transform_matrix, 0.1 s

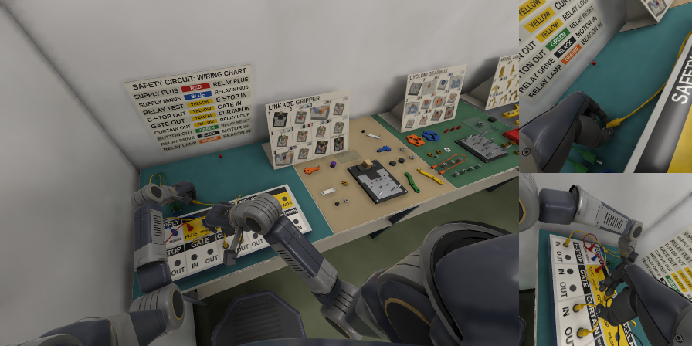R 347 58 142, 6 5 -100, 55 83 8, 23, tips 14 28 124, 24 66 126, 6 66 125, -10 41 64, -22 40 58. L 554 184 15, -2 -9 -100, -93 38 -1, 1, tips 15 -35 124, 16 -58 126, 6 -43 72, -10 -40 64, -21 -39 57. Base. Head -11 52. Camera 106 -15 708, 61 -12 -78, -19 -98 0
right matrix: -0.831 0.552 0.063 0.347 0.555 0.830 0.053 0.058 -0.023 0.079 -0.997 0.142; gripper: 0.023; thumb: 0.014 0.028 0.124; index: 0.024 0.066 0.126; middle: 0.006 0.066 0.125; ring: -0.010 0.041 0.064; little: -0.022 0.040 0.058
left matrix: -0.378 -0.926 -0.024 0.554 -0.921 0.378 -0.093 0.184 0.096 -0.013 -0.995 0.015; gripper: 0.001; thumb: 0.015 -0.035 0.124; index: 0.016 -0.058 0.126; middle: 0.006 -0.043 0.072; ring: -0.010 -0.040 0.064; little: -0.021 -0.039 0.057
base: 0.000 0.000 0.000
head: -0.192 0.899

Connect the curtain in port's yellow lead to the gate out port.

right matrix: -0.768 0.641 0.011 0.375 0.636 0.760 0.133 0.058 0.077 0.109 -0.991 0.152; gripper: 0.024; thumb: 0.015 0.027 0.124; ring: -0.010 0.041 0.065; little: -0.021 0.040 0.059
left matrix: -0.378 -0.925 -0.038 0.551 -0.921 0.380 -0.091 0.184 0.099 0.001 -0.995 0.008; gripper: 0.000; thumb: 0.016 -0.044 0.122; index: 0.017 -0.048 0.123; middle: 0.006 -0.043 0.070; ring: -0.010 -0.040 0.061; little: -0.021 -0.039 0.056
head: -0.190 0.898
